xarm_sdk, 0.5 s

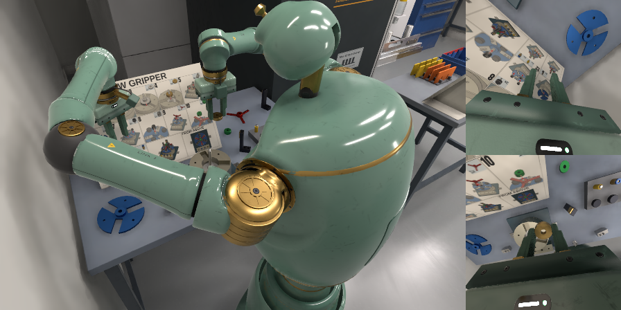R 402 -91 179, 0 -1 -100, -48 -88 1, 32. L 579 143 169, 0 0 -100, 0 100 0, 29. Base. Camera -62 512 685, 42 -62 -67, -83 -56 0
right.set_servo_cartesian([401.7, -91.0, 179.4, 179.7, -0.5, -28.8])
right.set_gripper_position(245)
left.set_servo_cartesian([579.4, 143.4, 169.0, 179.8, -0.3, -180.0])
left.set_gripper_position(225)
base.move(0.0, 0.0, 0.0)

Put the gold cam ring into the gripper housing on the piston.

right.set_servo_cartesian([365.5, -0.4, 160.0, 179.9, -0.2, -28.7])
right.set_gripper_position(0)
left.set_servo_cartesian([579.2, 143.5, 169.0, 179.9, -0.2, -180.0])
left.set_gripper_position(229)
base.move(0.0, -0.2, 0.0)
